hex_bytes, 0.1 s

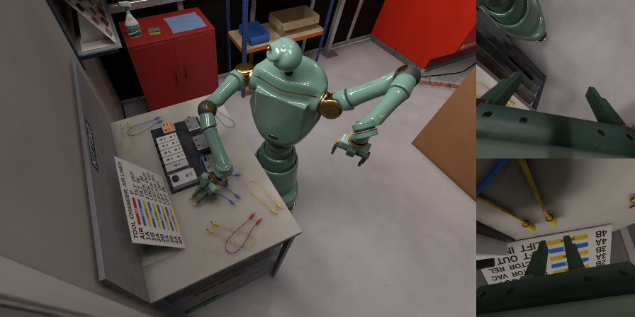R -199 1117 595, -66 59 -46, 57 -1 -82, 28. L 476 902 681, 5 99 13, 86 3 -51, 110. Base. Camera 2020, 0 80 60, 100 0 0

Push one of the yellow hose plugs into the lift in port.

7DC7FF85E7BB8007CCBEA800800800800800800000800800800
